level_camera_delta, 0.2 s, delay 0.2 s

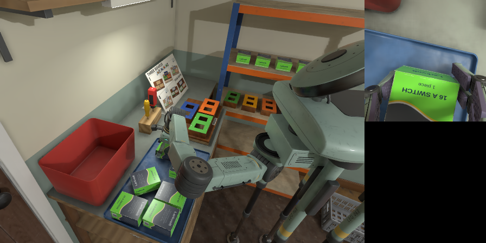R -69 757 760, -30 95 9, 14 -5 99, 86. Base. Camera 788, 4 60 80, 100 -6 0

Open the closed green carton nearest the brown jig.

R490501503515501540490 B500500500
